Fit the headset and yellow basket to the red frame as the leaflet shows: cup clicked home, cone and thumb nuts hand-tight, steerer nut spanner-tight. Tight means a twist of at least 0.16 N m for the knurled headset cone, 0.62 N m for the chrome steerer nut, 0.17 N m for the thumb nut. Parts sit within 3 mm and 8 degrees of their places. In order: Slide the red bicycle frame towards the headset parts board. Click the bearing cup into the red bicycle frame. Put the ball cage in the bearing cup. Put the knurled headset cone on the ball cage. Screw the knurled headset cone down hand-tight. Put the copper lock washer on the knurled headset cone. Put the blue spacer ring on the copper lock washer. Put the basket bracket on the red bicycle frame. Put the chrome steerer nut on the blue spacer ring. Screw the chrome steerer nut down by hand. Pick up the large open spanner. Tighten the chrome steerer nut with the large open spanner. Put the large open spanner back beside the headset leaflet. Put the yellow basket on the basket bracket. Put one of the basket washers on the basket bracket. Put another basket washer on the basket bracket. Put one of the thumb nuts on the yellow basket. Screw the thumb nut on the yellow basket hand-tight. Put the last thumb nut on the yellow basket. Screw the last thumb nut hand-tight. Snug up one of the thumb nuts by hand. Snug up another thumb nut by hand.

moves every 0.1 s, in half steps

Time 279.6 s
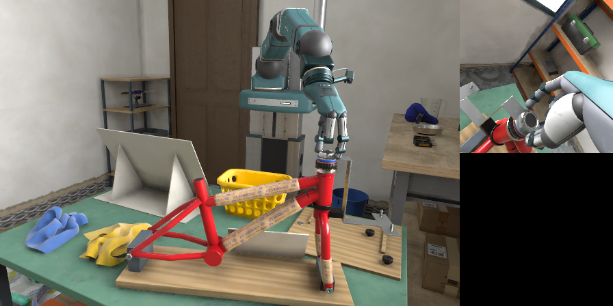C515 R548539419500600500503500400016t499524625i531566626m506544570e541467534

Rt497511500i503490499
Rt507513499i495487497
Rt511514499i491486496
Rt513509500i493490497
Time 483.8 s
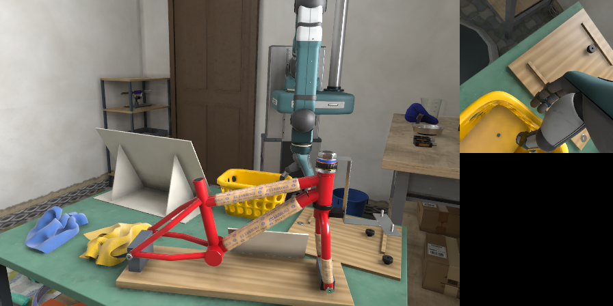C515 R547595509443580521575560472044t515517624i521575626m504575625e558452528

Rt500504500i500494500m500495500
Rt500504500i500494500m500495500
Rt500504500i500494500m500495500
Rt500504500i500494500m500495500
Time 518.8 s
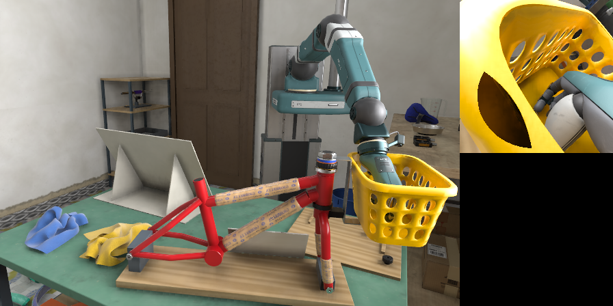C515 R582578423500599510504510401006t518531607i518561608m506544565e575472518

R500506500
hold
hold
R500500500
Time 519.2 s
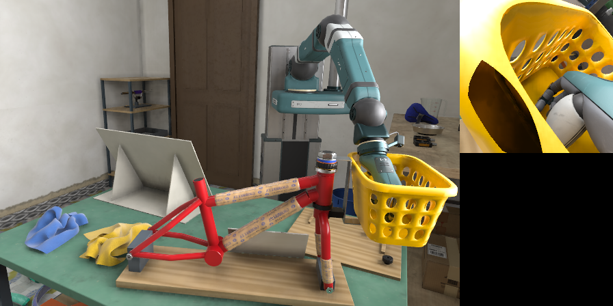C515 R582578423500600510504510401006t518531607i519561608m506544565e575472518

hold
hold
hold
R500500500
hold
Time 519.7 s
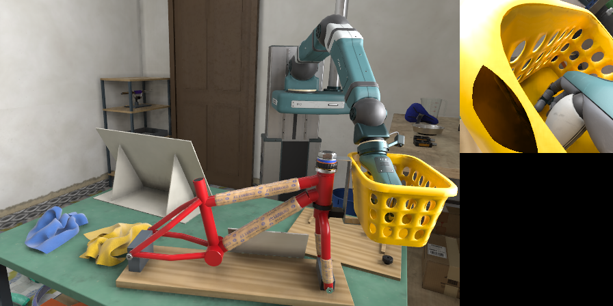C515 R582578423500599510504510401006t518531607i518561608m506544565e575472518

hold
hold
Rt500502499m500501499
Rt500501500i500499500m500500499
Rt500499500i500501500m500499500
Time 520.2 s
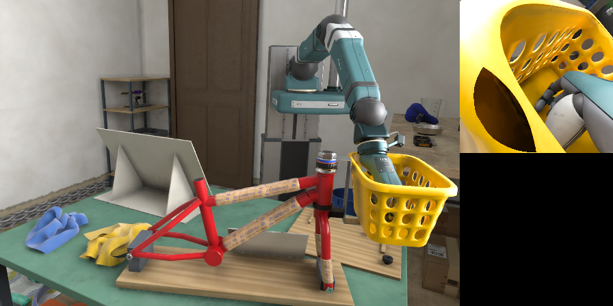C515 R582578423500599510504510401007t518531607i518561608m506544565e575472518

Rt500496501i500504500m500499501
Rt499494501i499507500
Rt500495500i499508500m500500505
Rt500498499i499507500m500500506
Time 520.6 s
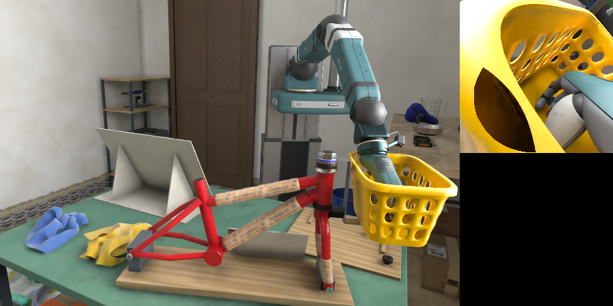C515 R582578423500599510504510401014t517526608i518566608m506543566e575472518

Ri499505500m500500506
R500496500i499503500m500500504
R498478500i499502500m500500503
R498454500i500499500
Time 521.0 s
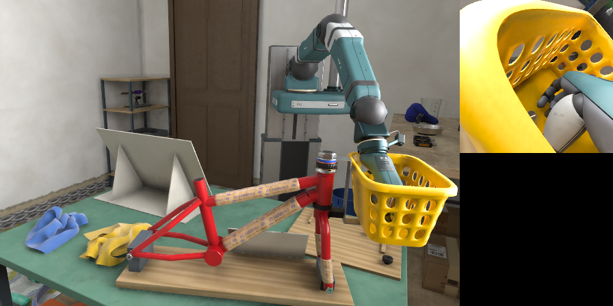C515 R582576423500599510504510401017t518525607i517571608m506543573e575471518

R498426500i500497500
R500406500
R497396505
R490394510500502500500
